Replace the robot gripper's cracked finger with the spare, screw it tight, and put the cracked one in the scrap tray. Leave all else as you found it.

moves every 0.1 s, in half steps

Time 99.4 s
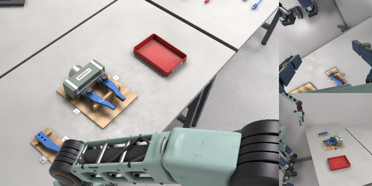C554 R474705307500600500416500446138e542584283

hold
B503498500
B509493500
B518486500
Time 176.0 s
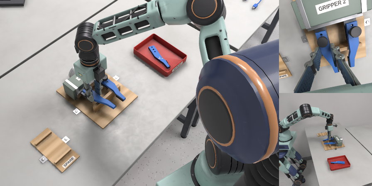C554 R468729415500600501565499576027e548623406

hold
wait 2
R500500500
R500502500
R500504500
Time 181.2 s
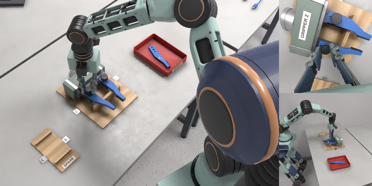C554 R463727420501600500598499478024e540619400

R500506500500606500500
R500506500500604500500
R502506499500606500500
R502506499500606500500
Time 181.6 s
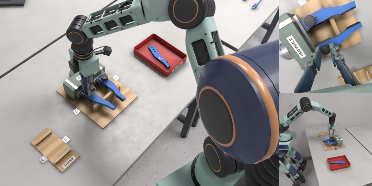C554 R463727420500600499553499415024e536615395

R500506500500604500500
R500506500502604499500e481488478
R500506500502604499500
R500504500500604500500
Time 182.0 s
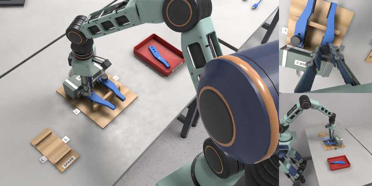C554 R463727420500600500479500402024e532611390

R500504500500604500500
R500504500500606500500
R500504500500606500500
R500504500500606500500
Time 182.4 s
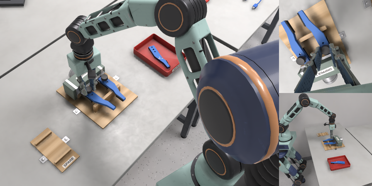C554 R463727420500600500416499446024e527609384

R500504500500604500500
R500504500500604500500
R500504500500604500500e482498480
R499504498500606500500
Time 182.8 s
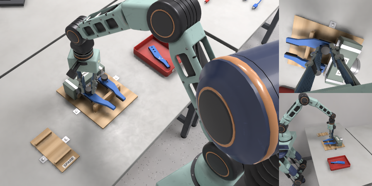C554 R463727420499600500402499521024e523607379

R499504498500604500500
R500506500500604500500
R500506500500606500500
R500504500500606500500
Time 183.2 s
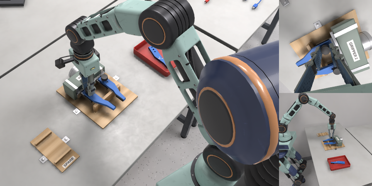C554 R463727420499600500445499584024e518607374

R500504500500604500500
R502504499500604500500
R500504500500598500500e483502484
R500504500499588498500
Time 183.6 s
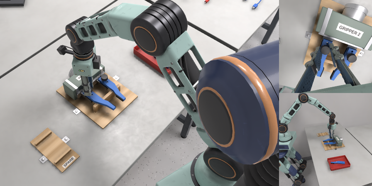C554 R463727420500600500517500599024e514607369

R500504500499568498500
R502504499500548500500
R502504499500530500500
hold
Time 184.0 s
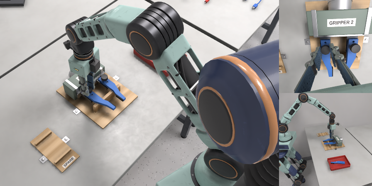C554 R463727420500600501547499588024e512607367

hold
hold
R502504499499500498514
hold
hold
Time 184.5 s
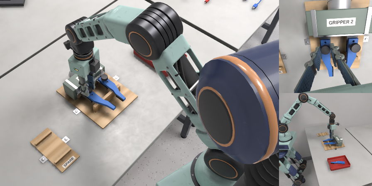C554 R463727420500600500547499588031e512607367

hold
hold
hold
R498500501500494500500
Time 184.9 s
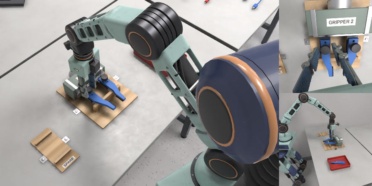C554 R463727420500600500546499589039e512607367

R498500501500480500500
R500500500500462500500
R500498500500442500500
R500498500500424500500
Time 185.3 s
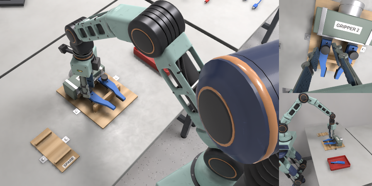C554 R463727420500600501514499599039e513607368

R500500500500408500500
R500502500498400501500
R500502500498396501500
R500500500500396500500
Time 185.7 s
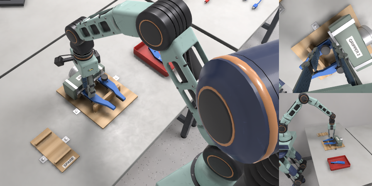C554 R463727420500600500442500581039e517607373

R500500500500398500500e525500528
R500500500500398500500
R501500502498398501500
R499500498498396501500
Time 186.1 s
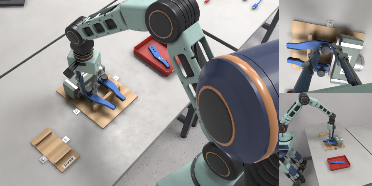C554 R463727420500600500401500516039e522607378

R500500500500398500500
R500500500500396500500
R500500500500396500500
R500500500500396500500
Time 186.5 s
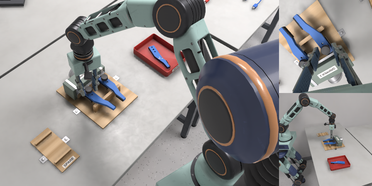C554 R463727420500600500419500442039e526608383

R502502499499398498500e523512529
R500502500499398498500
R501500502500398500500
R499500498498398501500
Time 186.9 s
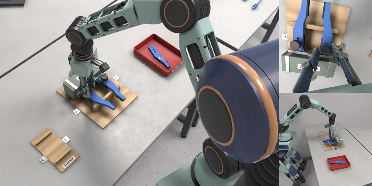C554 R463727420500600500483500402039e531611389

R500500500498398501500
R500500500500396500500
R500500500500396500500
R500500500500396500500e522522527
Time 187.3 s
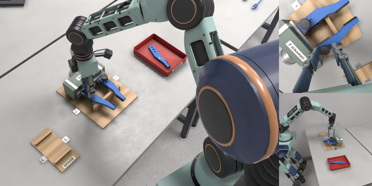C554 R463727420501600500557499418039e535614394

R501502502500396500500
R500500500500396500500
R499500498500398500500
R500500500500398500500
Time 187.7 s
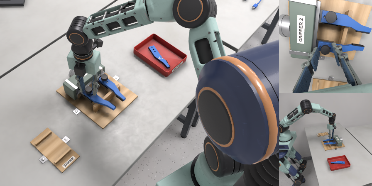C554 R463727420501600500598499483039e539618399

R500502500500396500500e517526527
R500500500500396500500
R500500500500396500500
R500500500500404500500
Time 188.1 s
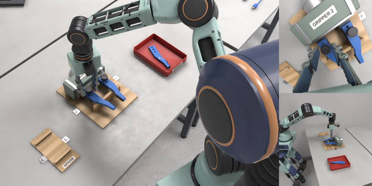C554 R463727420500600501582499557039e543623405

R500500500500418500500
R500500500500432500500e510522515
R500502500500452500500
R501502502500472500500
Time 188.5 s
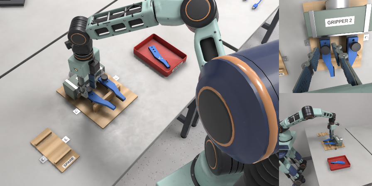C554 R463727420500600501549499587039e545628408

hold
hold
hold
R500500500500500500477
hold
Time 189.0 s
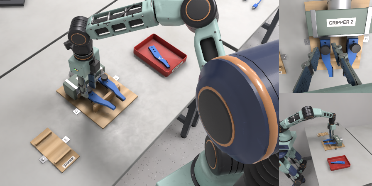C554 R463727420500600501547499588037e545628408

hold
hold
hold
hold
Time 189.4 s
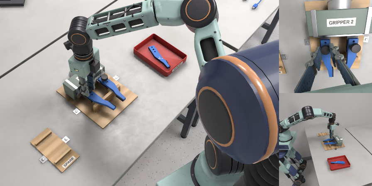C554 R463727420500600501547499588024e545628408

R500500500500508500500
R500500500500520500500
R500502500500538500500
R500502500500558500500
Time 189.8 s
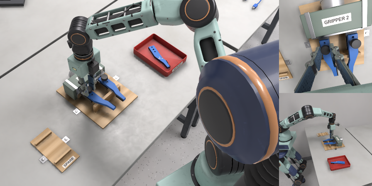C554 R463727420500600501565499576024e544627407

R500502500500576500500
R500502500500592500500
R500502500500600500500e486482485
R500502500500604500500
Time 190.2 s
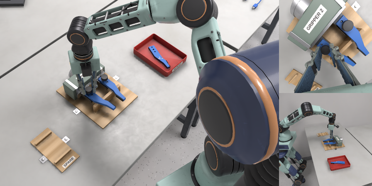C554 R463727420500600500599499516024e542622403

R500502500500604500500
R500502500500602500500
R500502500500604500500
R502502499500604500500
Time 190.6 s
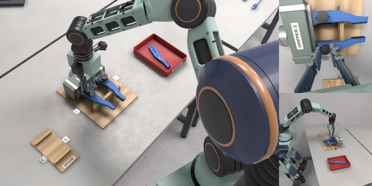C554 R463727420501600500582499442024e538617398

R503502501500602500500
R503502501500604500500e483484479
R503500501500604500500
R503502501500604500500
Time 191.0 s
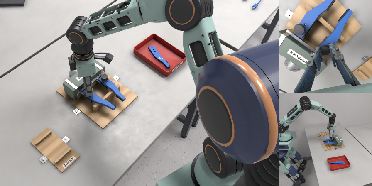C554 R463727420500600499517499401024e534613393

R502500499502604499500
R502500499501604497500
R502500499499602498500
R502500499500604500500e483490479
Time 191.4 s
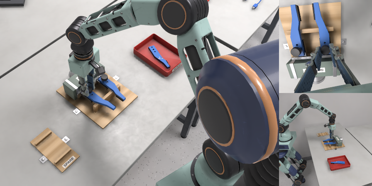C554 R463727420500600500442499418024e529610387

R502500499500604500500
R502500499499602498500
R502500499499602498500
R502500499500604500500
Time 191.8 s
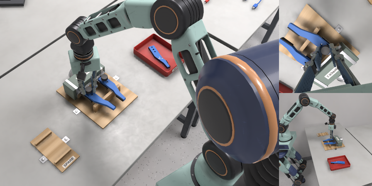C554 R463727420499600500401499483024e525608382

R502500499500604500500
R502500499499602498500
R502500499500602500500
R502500499502604499500e483498479
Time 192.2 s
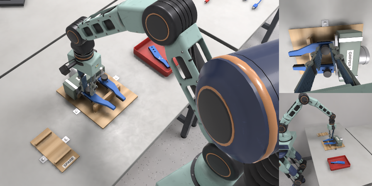C554 R463727420499600500418499558024e520607377

R501500497499604498500
R501500497500602500500
R501500497499604498500
R501500497499602498500
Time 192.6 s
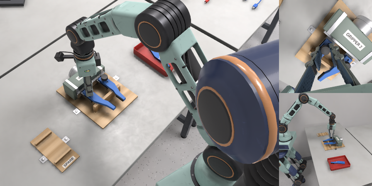C554 R463727420499600500483500599024e517607372

R501500497499596498500
R500500500499584498500
R500500500499566498500
R500500500500548500500
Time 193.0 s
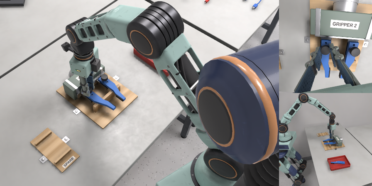C554 R463727420500600500539500592024e512607368

R500498500500528500500
R500498500500510500500
hold
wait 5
R500498500500500500515
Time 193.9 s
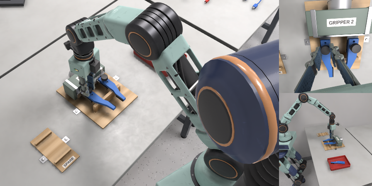C554 R463727420500600500547500588024e512607367

R500498500500500500514
hold
hold
hold
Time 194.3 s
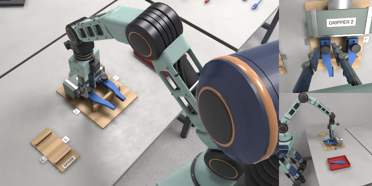C554 R463727420500600501547500588038e512607367

hold
R500500500500494500500
R499500498500480500500
R500500500500462500500
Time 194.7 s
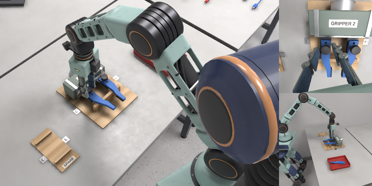C554 R463727420500600500537500593038e512607367

R502500499499442498500
R500500500500424500500
R500500500500408500500
R502500499500400500500e524498526
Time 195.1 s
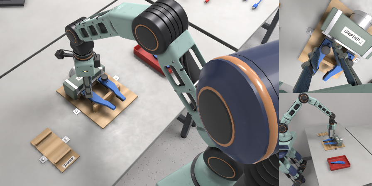C554 R463727420500600500477500597038e515607370

R500500500500398500500
R500500500500398500500
R500500500500398500500
R500500500500396500500
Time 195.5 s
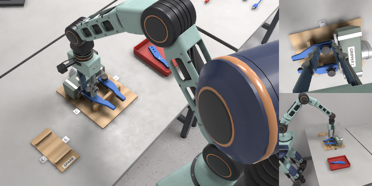C554 R463727420500600501415499553038e520607375

R500500500498396501500
R500500500497396499500
R501500502500398500500e523508529
R500500500500396500500
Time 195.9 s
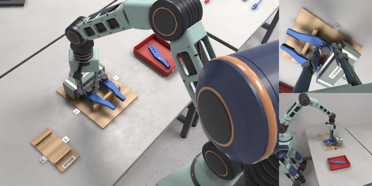C554 R463727420500600500403500477038e524608381

R500500500500396500500
R498502501500398500500
R500502500500398500500
R500500500500398500500
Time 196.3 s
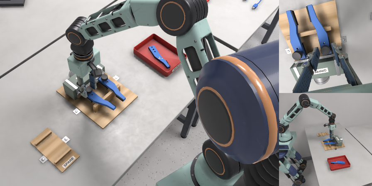C554 R463727420500600500447500415038e529609386

R500500500499398498500
R500500500499396498500e522516532
R500500500498396501500
R500500500498398501500
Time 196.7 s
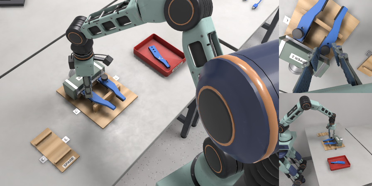C554 R463727420500600499523499403038e533612392

R500500500500398500500
R500500500500398500500
R500500500500396500500
R500500500500398500500e519522526
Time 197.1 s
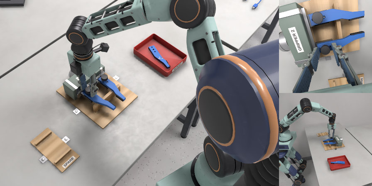C554 R463727420501600500585499447038e537616397

R499500498500398500500
R500500500500398500500
R500500500500396500500
R502500499500398500500
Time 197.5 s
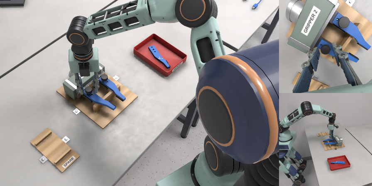C554 R463727420501600501598499521038e541621402

R502500499500398500500e518528525
R502502499500402500500
R500502500498416501500
R497500499500434500500
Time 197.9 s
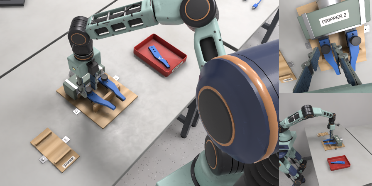C554 R463727419500600500562500578038e544626407

R498500501500454500500
R500500500500472500500
R501502502500488500500
hold
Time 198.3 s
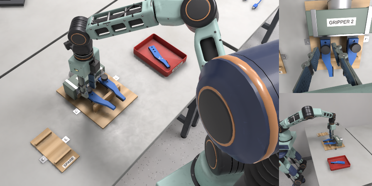C554 R463727420500600501547499588038e545628408

hold
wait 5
R500502500500500500477
hold
hold
